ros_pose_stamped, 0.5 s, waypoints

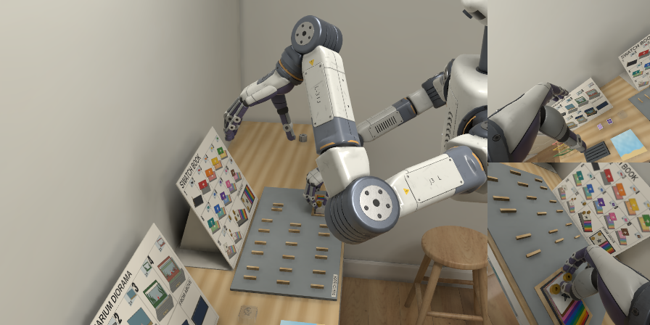R 438 -398 48, 0 -1 -100, 88 47 -1, 21, tips 15 29 124, 23 65 125, 6 65 125, -10 40 66, -21 39 60. L 519 248 548, 0 0 -100, -100 0 0, 96, tips 15 12 123, 21 -106 124, 4 -106 125, -13 -107 122, -28 -104 102. Base. Camera 329 1364 1015, 18 -89 -42, -98 -19 -2
right_pose: {position: {x: 0.4385, y: -0.3979, z: 0.0475}, orientation: {x: -0.515, y: -0.857, z: 0.004, w: 0.000}}
right_gripper: {position: 0.0210}
right_thumb: {thumb_x: 0.0151, thumb_y: 0.0290, thumb_z: 0.1243}
right_index: {index_x: 0.0234, index_y: 0.0650, index_z: 0.1255}
right_middle: {middle_x: 0.0058, middle_y: 0.0651, middle_z: 0.1254}
right_ring: {ring_x: -0.0099, ring_y: 0.0398, ring_z: 0.0660}
right_little: {little_x: -0.0212, little_y: 0.0388, little_z: 0.0595}
left_pose: {position: {x: 0.5187, y: 0.2477, z: 0.5485}, orientation: {x: -0.708, y: 0.707, z: 0.000, w: 0.000}}
left_gripper: {position: 0.0960}
left_thumb: {thumb_x: 0.0150, thumb_y: 0.0120, thumb_z: 0.1231}
left_index: {index_x: 0.0211, index_y: -0.1056, index_z: 0.1242}
left_middle: {middle_x: 0.0040, middle_y: -0.1062, middle_z: 0.1253}
left_ring: {ring_x: -0.0126, ring_y: -0.1069, ring_z: 0.1215}
left_little: {little_x: -0.0282, little_y: -0.1044, little_z: 0.1022}
base: {forward: 0.0000, left: 0.0000, turn_left: 0.000}

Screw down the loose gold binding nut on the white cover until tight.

right_pose: {position: {x: 0.4394, y: -0.4008, z: 0.0487}, orientation: {x: -0.174, y: -0.985, z: 0.000, w: 0.000}}
right_gripper: {position: 0.0213}
right_thumb: {thumb_x: 0.0143, thumb_y: 0.0282, thumb_z: 0.1243}
right_index: {index_x: 0.0234, index_y: 0.0644, index_z: 0.1257}
right_middle: {middle_x: 0.0058, middle_y: 0.0652, middle_z: 0.1255}
right_ring: {ring_x: -0.0100, ring_y: 0.0399, ring_z: 0.0660}
right_little: {little_x: -0.0215, little_y: 0.0388, little_z: 0.0595}
left_pose: {position: {x: 0.5187, y: 0.2475, z: 0.5485}, orientation: {x: -0.708, y: 0.707, z: 0.000, w: 0.000}}
